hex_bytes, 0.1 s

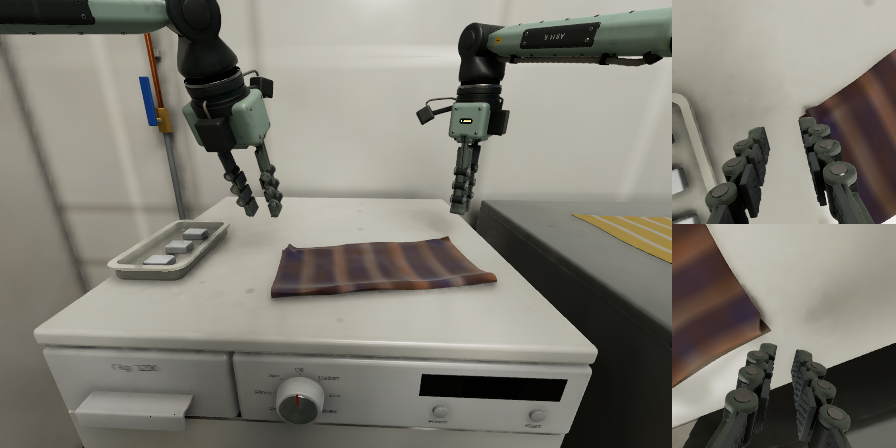R 222 150 510, 0 100 0, 62 0 78, 16. L -115 132 443, 12 91 39, 98 -4 -21, 28. Camera 223, 0 35 94, 100 0 0

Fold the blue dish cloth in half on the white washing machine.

7C77EB73A800800800DCC7EE7EC7437DB80084EC18
